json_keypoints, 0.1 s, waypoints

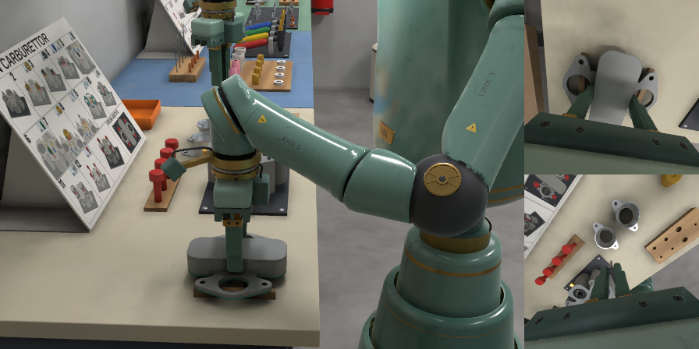R 384 -273 163, 0 1 -100, -73 -68 -1, 11. L 439 175 40, 0 0 -100, -28 -96 0, 60. Base. Camera 590 1008 529, -20 -89 -40, -98 22 -1
{"right": {"points": [383.8, -274.5, 283.3, 395.1, -262.8, 163.4, 372.6, -283.9, 163.2]}, "left": {"points": [439.0, 175.0, 160.4, 427.7, 136.6, 40.4, 450.3, 213.1, 40.3]}, "base": [0.0, 0.0, 0.000]}

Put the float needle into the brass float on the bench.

{"right": {"points": [371.9, -337.0, 269.9, 383.6, -327.6, 149.9, 360.4, -346.3, 149.9]}, "left": {"points": [439.1, 174.6, 161.4, 428.5, 139.3, 41.4, 449.0, 210.2, 41.5]}, "base": [0.1, -0.1, 0.000]}
